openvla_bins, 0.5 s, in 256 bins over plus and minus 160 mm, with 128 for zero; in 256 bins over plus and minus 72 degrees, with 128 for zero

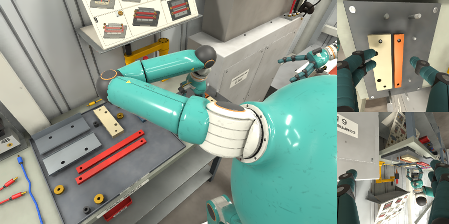R 525 -183 883, -83 36 42, -2 74 -67, 126, tips 0 -75 146, 12 74 147, -12 74 147. L 89 -45 827, -12 55 83, -56 -72 40, 61, tips 0 40 145, 12 -38 146, -12 -38 146. Base. Camera 683, 0 -67 -74

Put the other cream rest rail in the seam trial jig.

128 128 128 128 128 128 255 128 128 128 128 128 128 128 128 128 89 142 114 120 150 151 123 128 128 128 128 128 128 128 128 128 128 128 128
